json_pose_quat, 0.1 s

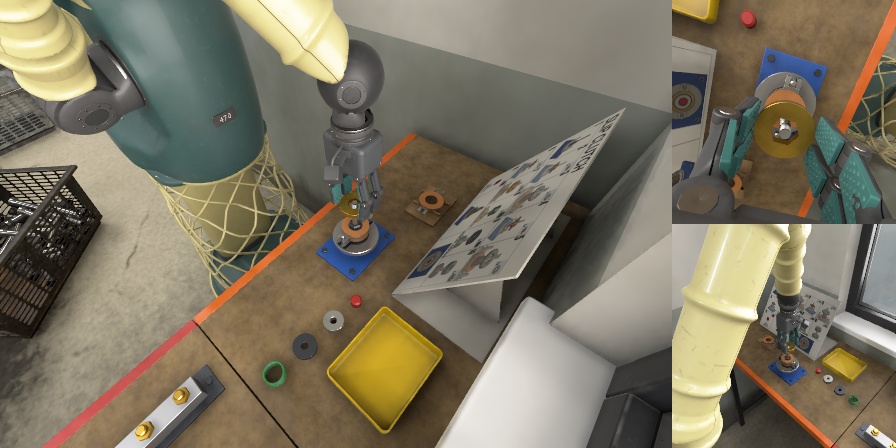R 601 23 157, 0 0 -100, -100 -3 0, 56. Base. Camera 874 -261 588, -47 40 -79, 71 70 -7
{"arm": {"position": [0.601, 0.023, 0.157], "rotation": [0.001, -0.718, 0.696, 0.001], "gripper": 0.056}, "base": [0.000, 0.000, 0.000]}

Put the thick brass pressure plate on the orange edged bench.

{"arm": {"position": [0.601, 0.024, 0.163], "rotation": [0.002, -0.718, 0.696, 0.000], "gripper": 0.050}}
